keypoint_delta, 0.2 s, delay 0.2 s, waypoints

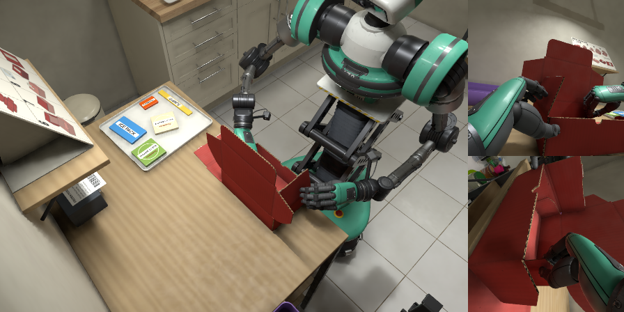R -8 913 625, -41 83 -38, 47 -17 -87, 0, tips 15 40 123, 20 52 125, 4 51 125, -12 51 120, -28 49 109. L 198 878 533, -91 33 26, 42 65 63, 62, tips 16 -12 126, 20 -88 126, 4 -90 125, -13 -91 121, -28 -92 108. Base. Camera 1785, -2 80 60, 100 3 0

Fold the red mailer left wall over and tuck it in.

R499508498501502502501502502t503521491i499477488m500495498r500501501l500501500 L483483507517525481515544515t500490499i501508500m500502500r500503500l500502501 B500500500
